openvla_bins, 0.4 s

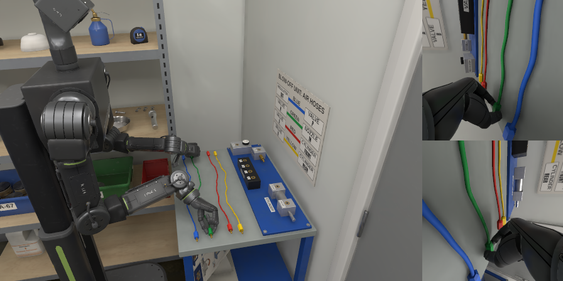R -5 309 977, 10 96 -26, 98 -5 19, 2, tips 13 30 104, 13 52 105, 5 37 61, -8 34 54, -18 33 49. L -92 75 1385, -15 27 95, -99 4 -17, 3, tips 12 -27 104, 13 -49 105, 5 -37 58, -8 -33 53, -18 -33 47. Base. Camera 767, -3 -87 -50

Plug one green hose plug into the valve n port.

128 127 128 135 127 129 0 128 129 128 128 127 127 128 128 126 128 128 126 128 128 126 128 127 127 121 129 125 0 128 128 128 127 128 128 128 128 125 128 128 126 128 128 126 128 128 128
